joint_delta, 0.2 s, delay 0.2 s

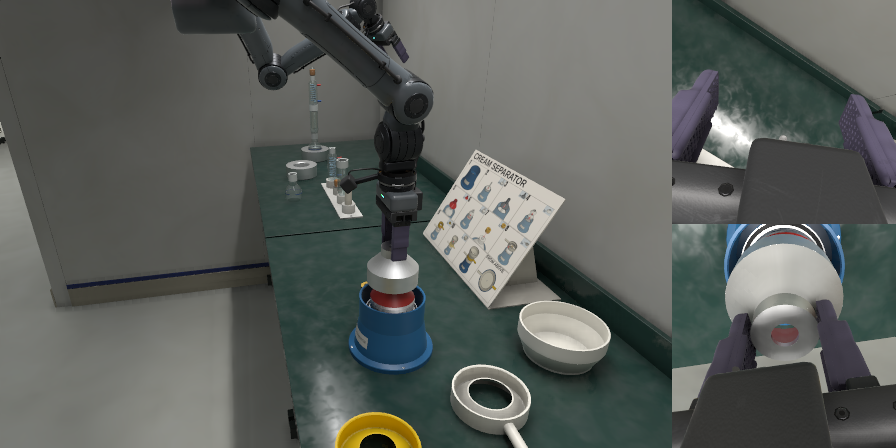R joints 10 82 -49 97 -52 -12 97, 291 -529 232, 0 0 -100, 0 -100 0, 48. L joints 17 22 -13 116 24 -94 15, 574 334 501, 61 25 -75, 40 -92 2, 94. Torso joints 767. Base. Camera 18 -1290 642, 19 89 -41, 98 -21 -2

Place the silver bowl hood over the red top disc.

R497471494468512489479490 B500500500
